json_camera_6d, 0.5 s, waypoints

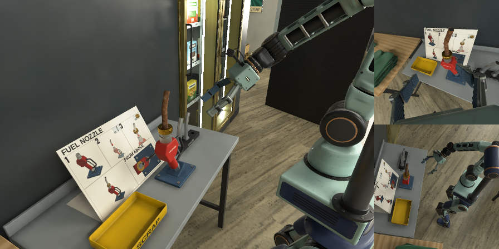R 71 -68 826, -74 63 25, -10 -47 88, 112. Camera 720, 0 -88 -47
{"arm": {"position": [0.071, -0.068, 0.826], "rotation": [-0.670, -0.620, -0.407, -0.103, -0.466, 0.879], "gripper": 0.112}}

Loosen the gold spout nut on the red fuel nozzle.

{"arm": {"position": [-0.022, -0.021, 0.860], "rotation": [-0.562, -0.820, -0.106, 0.510, -0.445, 0.736], "gripper": 0.108}}
